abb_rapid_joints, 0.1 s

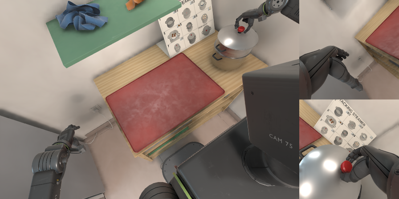R joints 80 90 -81 81 98 -51 -12, 480 -579 233, 1 2 -100, 100 0 1, 41, tips 13 13 105, 20 65 106, 5 66 105, -9 34 55, -18 33 49. L joints 124 99 -128 120 -110 48 -161, 449 405 208, 9 -1 -100, -99 14 -9, 81, tips 13 10 103, 18 -89 104, 3 -90 105, -11 -90 102, -24 -88 86. Torso joints 737. Base. Camera 133 146 793, 44 -15 -89, -53 -84 -13
T_ROB_R: MoveAbsJ [79.6,90.5,-81.2,81.1,98.4,-51.4,-11.8], vmax, fine, tool0;
T_ROB_R: g_MoveTo 40.5;
T_ROB_R: Set_thumb [12.7,12.6,104.6];
T_ROB_R: Set_index [20.0,65.4,105.7];
T_ROB_R: Set_middle [5.3,66.1,105.0];
T_ROB_R: Set_ring [-8.8,34.1,54.9];
T_ROB_R: Set_little [-17.9,33.0,49.2];
T_ROB_L: MoveAbsJ [123.6,99.4,-128.0,119.7,-109.6,47.9,-160.6], vmax, fine, tool0;
T_ROB_L: g_MoveTo 80.6;
T_ROB_L: Set_thumb [12.7,10.3,103.3];
T_ROB_L: Set_index [17.7,-89.0,104.3];
T_ROB_L: Set_middle [3.3,-89.5,105.2];
T_ROB_L: Set_ring [-10.5,-90.1,102.1];
T_ROB_L: Set_little [-23.7,-87.9,85.7];
Set_torso [736.8];
Set_base [0.0,0.0,0.0];

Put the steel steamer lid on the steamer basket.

T_ROB_R: MoveAbsJ [80.1,90.5,-80.7,81.1,98.1,-52.3,-11.6], vmax, fine, tool0;
T_ROB_R: g_MoveTo 40.4;
T_ROB_R: Set_thumb [12.7,12.0,104.6];
T_ROB_R: Set_middle [5.2,66.3,104.9];
T_ROB_R: Set_ring [-8.8,34.2,55.3];
T_ROB_R: Set_little [-18.1,33.0,49.5];
Set_base [0.0,-0.1,0.0];
